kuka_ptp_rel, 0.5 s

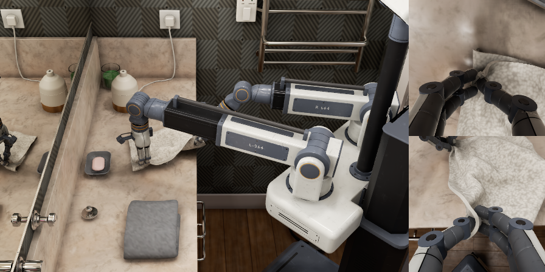R joints -36 91 22 15 -53 76, 500 217 83, 37 52 -77, 73 -68 -11, 0, tips 0 -6 146, 12 5 147, -12 5 147. L joints 24 93 161 1 -92 132, 588 406 49, 3 -1 -100, 91 -40 3, 0, tips 0 7 146, 12 -7 148, -12 -6 147. Torso joints 615. Camera -540 1280 1308, 53 -56 -63, -72 -70 1

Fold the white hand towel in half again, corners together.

R: GRIP(0.3)
L: PTP_REL {A1 -0.35, A2 2.23, A3 2.8, A4 0.00, A5 -2.22, A6 0.40}
